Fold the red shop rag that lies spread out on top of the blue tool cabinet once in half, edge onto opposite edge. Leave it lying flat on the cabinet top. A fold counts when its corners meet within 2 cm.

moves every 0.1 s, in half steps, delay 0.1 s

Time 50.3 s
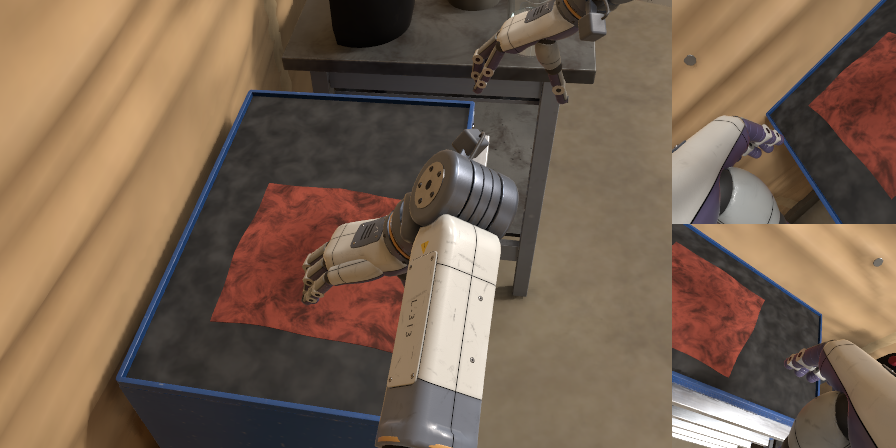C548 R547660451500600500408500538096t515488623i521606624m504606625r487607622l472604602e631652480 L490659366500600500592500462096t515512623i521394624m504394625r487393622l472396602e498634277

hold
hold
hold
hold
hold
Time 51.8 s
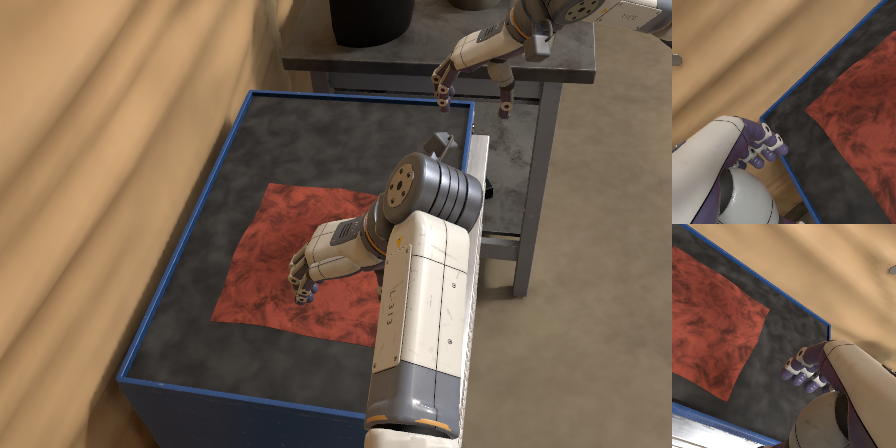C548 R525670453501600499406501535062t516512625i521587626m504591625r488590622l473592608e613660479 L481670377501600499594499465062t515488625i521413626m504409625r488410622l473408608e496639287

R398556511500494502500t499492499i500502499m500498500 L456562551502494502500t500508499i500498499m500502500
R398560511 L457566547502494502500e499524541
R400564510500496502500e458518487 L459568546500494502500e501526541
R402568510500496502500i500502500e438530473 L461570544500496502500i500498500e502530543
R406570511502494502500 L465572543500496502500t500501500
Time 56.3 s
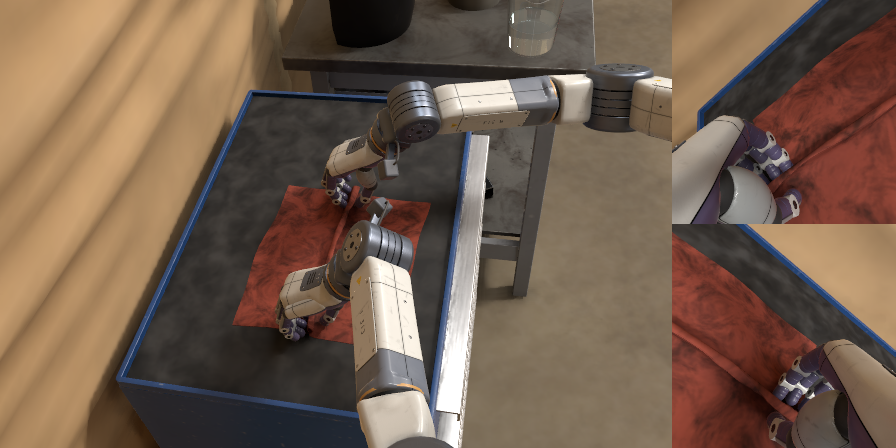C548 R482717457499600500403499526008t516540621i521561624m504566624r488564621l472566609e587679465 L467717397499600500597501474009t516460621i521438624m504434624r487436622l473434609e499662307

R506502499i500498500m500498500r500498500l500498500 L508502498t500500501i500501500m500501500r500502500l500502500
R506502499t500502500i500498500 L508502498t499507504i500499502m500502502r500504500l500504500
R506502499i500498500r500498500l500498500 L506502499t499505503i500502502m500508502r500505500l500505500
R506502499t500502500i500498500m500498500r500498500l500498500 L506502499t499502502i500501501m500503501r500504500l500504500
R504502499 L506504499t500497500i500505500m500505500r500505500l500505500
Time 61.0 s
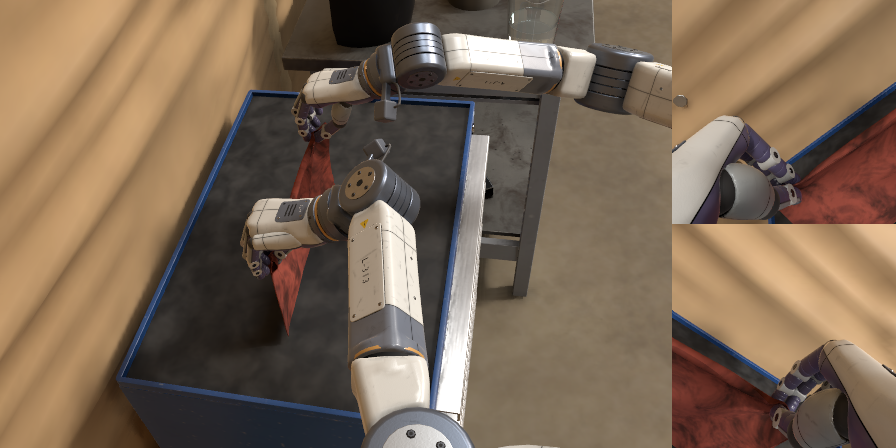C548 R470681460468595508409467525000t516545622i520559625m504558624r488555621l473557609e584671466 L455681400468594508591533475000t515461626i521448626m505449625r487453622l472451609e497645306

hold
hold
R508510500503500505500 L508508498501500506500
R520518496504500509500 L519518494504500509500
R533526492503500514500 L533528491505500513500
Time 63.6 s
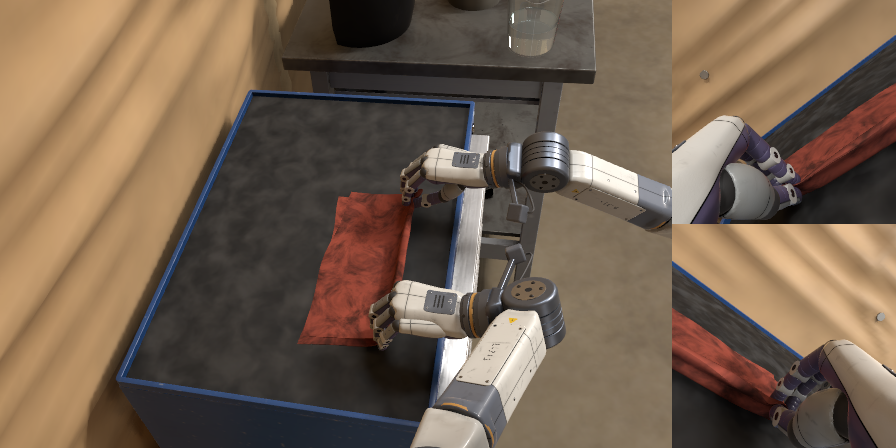C548 R507713450445582515420443522000t516545622i521558626m504557624r488553621l473555609e627723433 L492713391445582515580557479000t515461626i522448626m505449625r487453622l472451609e500668307

R506504499t500503498i499495498m500501500r500502500l499502500 L504502499t501485495i499506498m500501499r500496500l500497500
Rt499492501i500502499m500506501r499509501l500507500 L506504499t500499498i500493501m499492500r500489501l499491501
R504500499t499484502i500508500m500510501r500509500l500512500 Lt500510499i500488500m500487500r500481500l500481500
Rt499483502i500510500m500509501r500509500l500510500 L503500497t500513499i500484500m500486500r500486500
R502500500i500507501r500508500l500508500 Lt500513499i500486499r500492499l501492499
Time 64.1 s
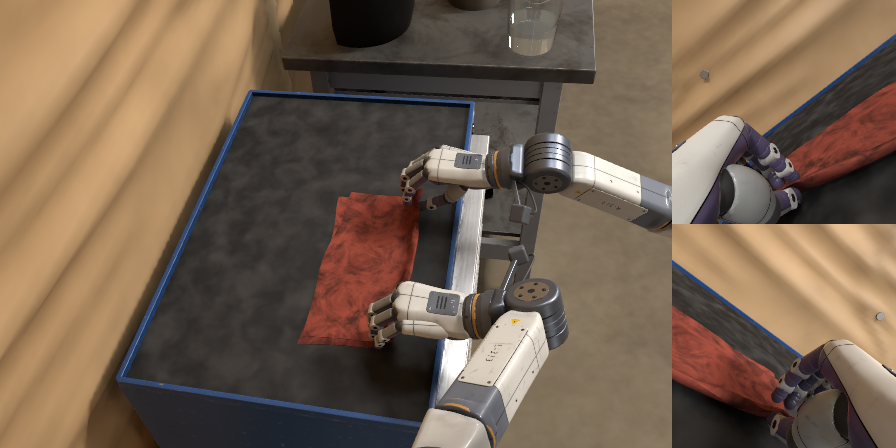C548 R508713450445582515420443522019t515531624i521565625m504566625r488563622l472566609e628723432 L493713390445582515580557478016t515468625i521439626m504437625r487437622l472435610e500668307

R504500499 L504500499t500506500i500494499r500496500l501496499
R508498498 L508498498r500497500
R513494495499500494500 L516494496499500494500
R521488493497500488500e506486527 L521488495495500489500
R527480492496500482500e506472552 L525480492495500485500
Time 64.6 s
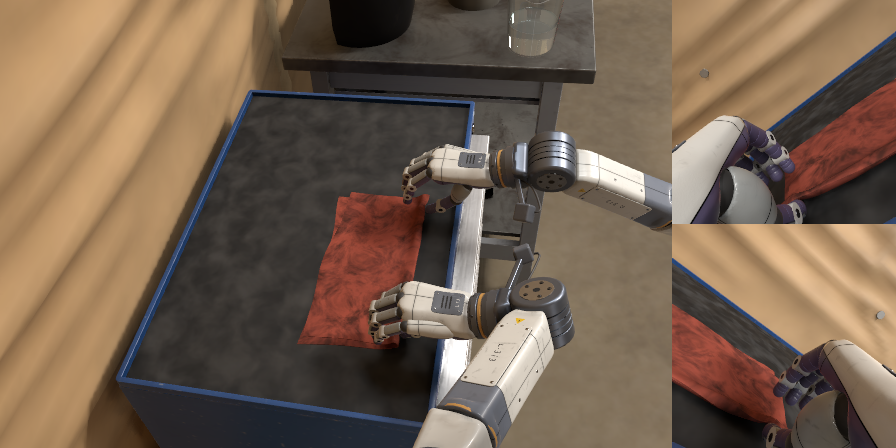C548 R511712449448585514418447522026t515526624i521568626m504567625r487568622l473570609e629722435 L496712389449585514582553478027t515474625i521433625m504433625r487432622l473431609e500668307

R527470494496500480500e499458570 L527470494496500480500
R525452494493500477500e485442586 L525454494495500477500
R521438493492498475500e471424599 L521438495492500475500
R515420495492498475500e457402608 L515420495492500475500
R512408497494500473500e443388603 L511408495492498473500e492448500
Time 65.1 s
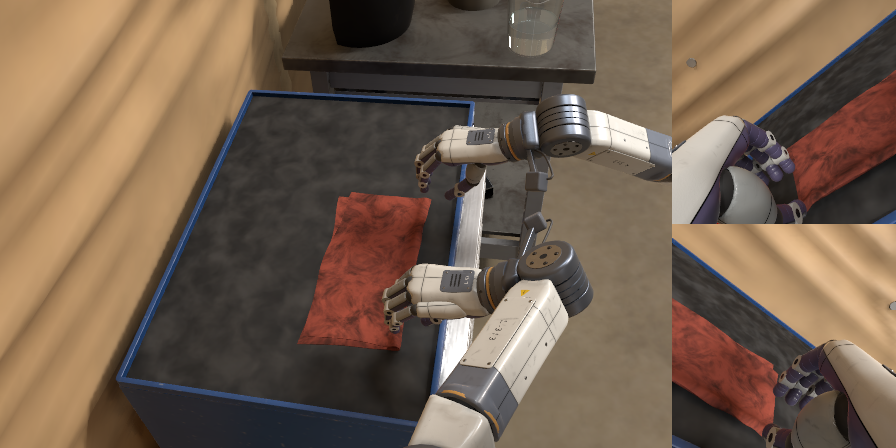C548 R518699447466594509410465524027t515526624i521568626m504567625r487568622l473570609e624706456 L503700388466594509590535475027t515474625i521433625m504433625r487432622l473431609e499662306

R510404500494502473500e431402573 L507404496492500475500e490426500
R508412500493500477500e427428541 L508412498495500477500e492410500
R505430497494498483500 L506430499496500482500
R503448497497498486500e455458518 L504448499497500486500e500432498
R502472500498500492500e476470512 L502474500e502452498
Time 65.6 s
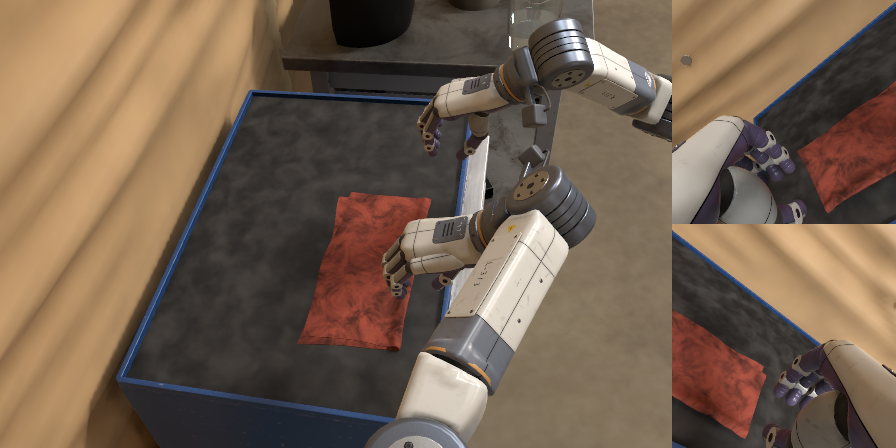C548 R520680446483598505405483525027t515526624i521568626m504567625r487568622l473570609e609688468 L505680387483599505595517474027t515474625i521433625m504433625r487432622l473431609e497644305

L500488500
hold
R498500500
hold
R489504505t500488500i500511500m500512500r500511500l500511500
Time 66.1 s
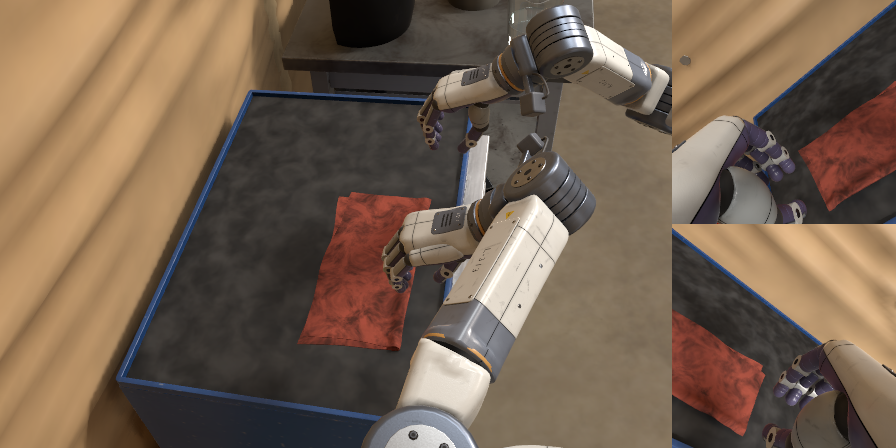C548 R520678446485599504405484526027t515526624i521568626m504567625r487568622l473570609e608686469 L505678387484599504595516474027t515474625i521433625m504433625r487432622l473431609e497641305

R472514511t500478500i500522500m500522500r500521500l500519500
R451524519500500498500
R432534528i500510499l501508499
R417542533500500498500l500504499
R411548535500500498500r500501500e459496489
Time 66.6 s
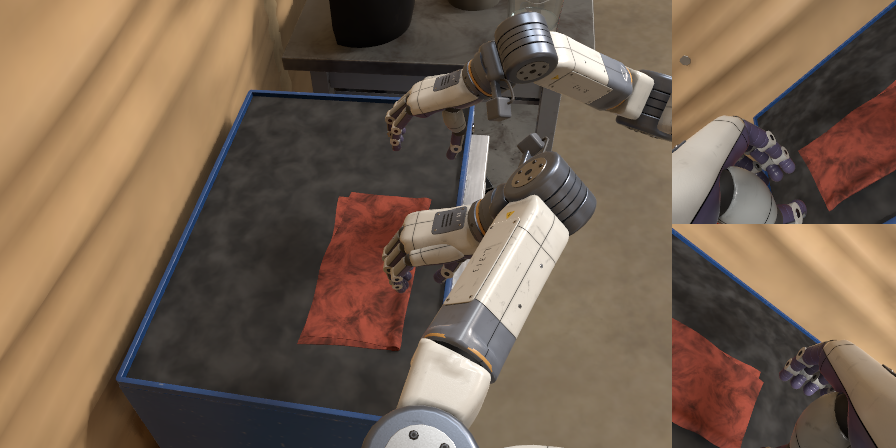C548 R507685452486599504404486526070t515505624i521589625m504589625r487589622l473590609e602687467 L506679387484599504595516474027t515474625i521433625m504433625r487432622l473431609e497641305

R410552537500500498500e459490491
R412556536500500498500e460482495
R414560536500502498500e457484491
R418562535e457482491
R425564531500500500500e459480491
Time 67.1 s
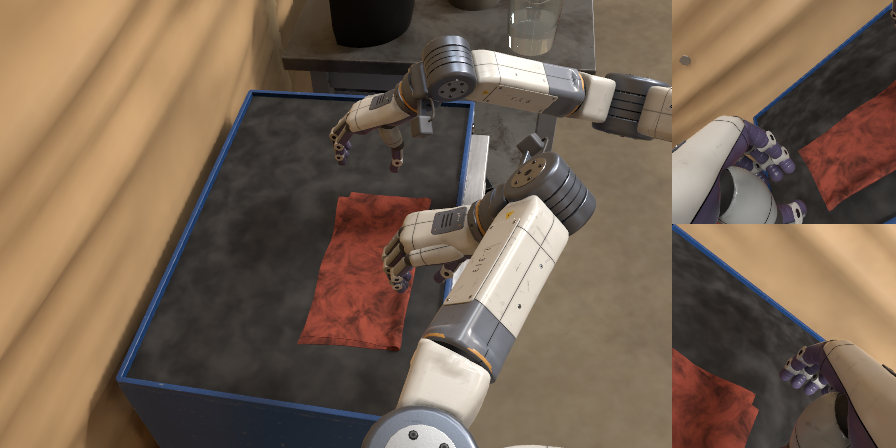C548 R485699460489599503404489526070t515504624i521589625m504589625r487589622l472592608e590683464 L506679387484599504595516474027t515474625i521433625m504433625r487432622l473431609e497641305

R434562527500500500500e463482490
R450556522e466492485
R462544515500500500500
R477530509
hold
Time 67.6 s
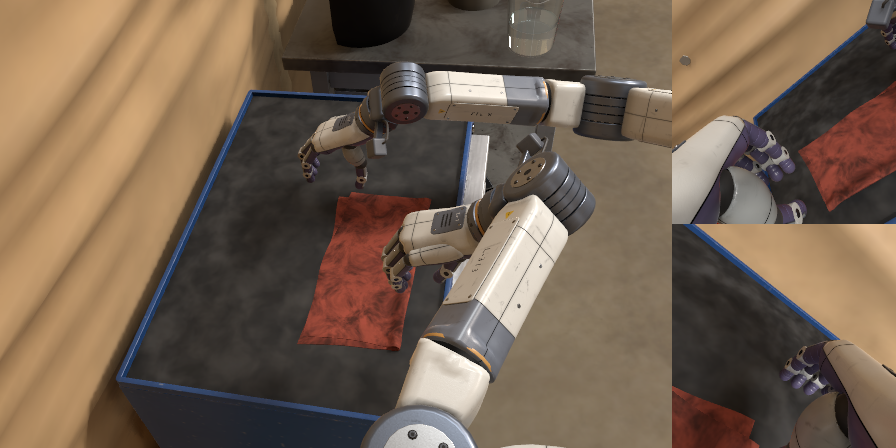C548 R473712465491600503404490526070t515504624i521589625m504589625r487589622l472592608e583681461 L505679387484599504595516474027t515474625i521433625m504433625r487432622l473431609e497641305

R498504500
hold
hold
R502510500
R502518500e505498505
R502518500e506494507
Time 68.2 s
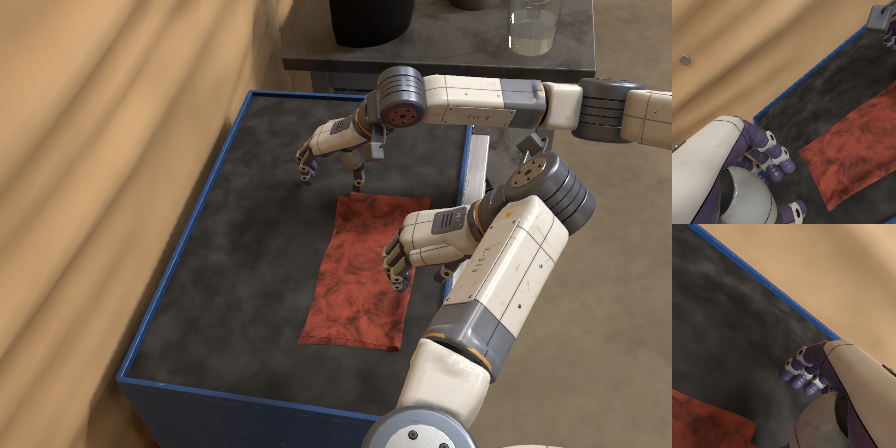C548 R473714465490599503404490526070t515504624i521589625m504589625r487589622l472592608e583682461 L505679387484599504595516474027t515474625i521433625m504433625r487432622l473431609e497641305

R500512500e504492507
Re501496504
R500504500
R498506500
R496504499
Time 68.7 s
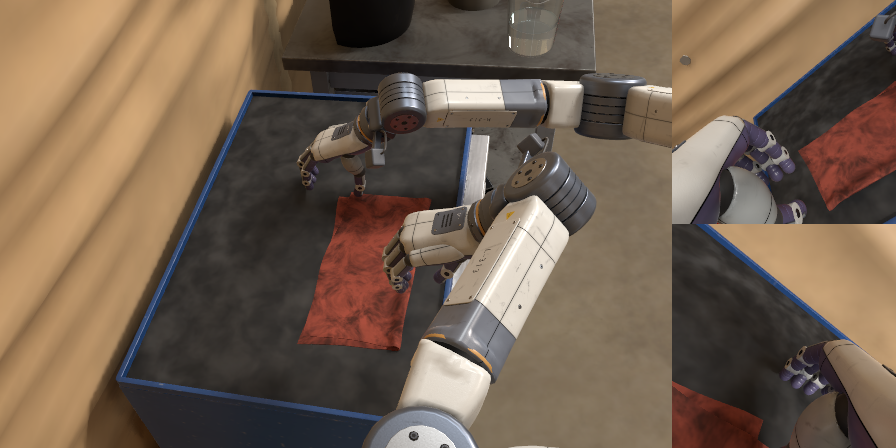C548 R473716465490599503404490526070t515504624i521589625m504589625r487589622l472592608e583680462 L506678387484599504595516474027t515474625i521433625m504433625r487432622l473431609e497641305

R491504498t501501500
R487504499
R485504499
R485504497
R485504497t501502500
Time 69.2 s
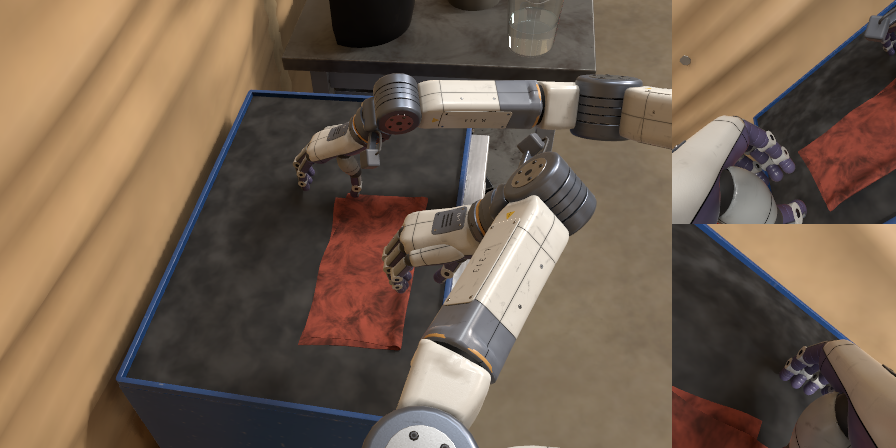C548 R471716465491600503404490526071t515503624i521589625m504589625r487589622l472592608e580680460 L506678387484599504595516474027t515474625i521433625m504433625r487432622l473431609e497641305

R487504499t501502501
R489504498
R491504498t501503501
R494504499
R496502499
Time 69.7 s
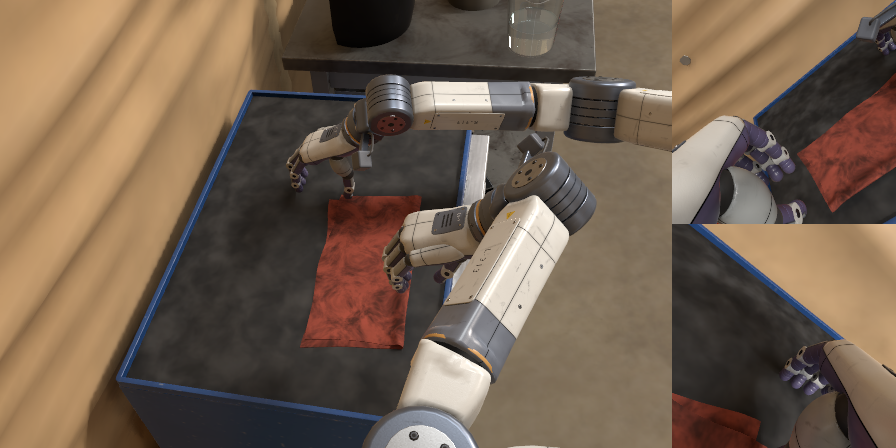C548 R468716464491600503404490526070t515504625i521589625m504589625r487589622l472592608e578679459 L506678387484599504595516474027t515474625i521433625m504433625r487432622l473431609e497641305

R498496500
R500486500t501502500
R502470500t501501499
R508452498t500499499
R518432496
